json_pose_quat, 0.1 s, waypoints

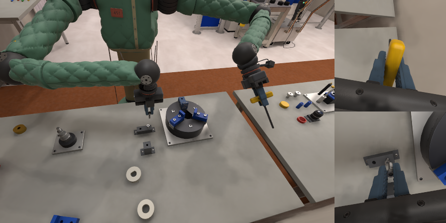R 688 113 125, 0 0 -100, -12 99 0, 12. L 757 568 231, 73 34 -60, 68 -28 67, 17. Camera 1131 113 648, -64 12 -76, 11 99 6
{"right": {"position": [0.688, 0.113, 0.125], "rotation": [0.000, -0.059, 0.998, 0.001], "gripper": 0.012}, "left": {"position": [0.757, 0.568, 0.231], "rotation": [0.123, 0.672, 0.589, 0.432], "gripper": 0.017}}

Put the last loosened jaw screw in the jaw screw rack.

{"right": {"position": [0.707, 0.066, 0.089], "rotation": [0.002, -0.053, 0.999, 0.000], "gripper": 0.000}, "left": {"rotation": [0.123, 0.674, 0.589, 0.428], "gripper": 0.000}}
